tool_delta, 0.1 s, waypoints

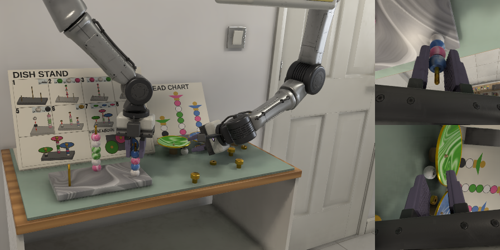R 48 420 1182, -75 46 47, -39 -89 24, 26. L -120 383 988, 0 100 1, 100 0 -4, 24. Base. Camera 1304, 2 29 96, 100 -5 0

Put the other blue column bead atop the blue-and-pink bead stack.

R502503527500499501500 L499500500500499500477 B500500500
